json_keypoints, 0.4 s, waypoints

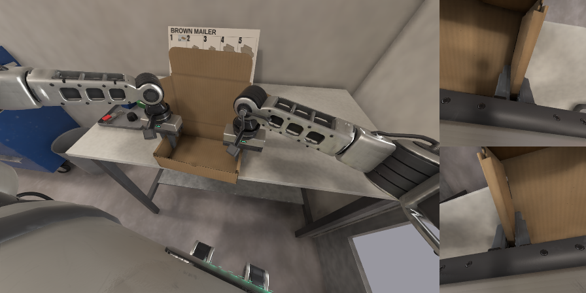R 404 60 877, 0 1 -100, -11 99 1, 9. L 377 309 879, 1 0 -100, -10 99 0, 9. Base. Head 20 50. Camera 111 26 1274, 61 22 -76, 34 -94 0
{"right": {"points": [404.0, 59.2, 997.2, 405.2, 45.5, 877.1, 402.1, 74.2, 877.3]}, "left": {"points": [376.7, 308.4, 998.6, 376.0, 323.3, 878.6, 379.0, 294.4, 878.5]}, "base": [0.0, 0.0, 0.000], "head": [0.347, 0.871]}

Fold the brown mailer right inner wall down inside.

{"right": {"points": [403.1, 60.2, 986.1, 404.4, 47.8, 866.1, 401.8, 71.8, 866.1]}, "left": {"points": [377.3, 309.0, 998.3, 376.4, 321.0, 878.3, 378.8, 296.7, 878.3]}}
